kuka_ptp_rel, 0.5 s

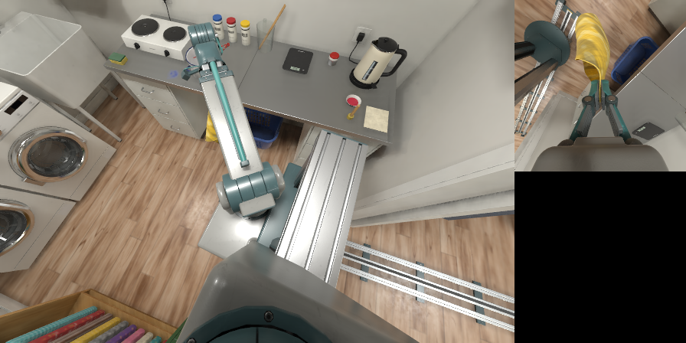R joints 47 107 3 6 1 -104 90, 365 -336 260, 5 -3 -100, 68 -73 5, 2. Torso joints 712. Base. Camera -22 119 825, 15 -33 -93, -92 -40 0

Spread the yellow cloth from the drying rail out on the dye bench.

PTP_REL {A1 19.48, A2 -5.80, A3 1.2, A4 1.0, A5 0.03, A6 2.27, A7 -0.30}
GRIP(0.0)
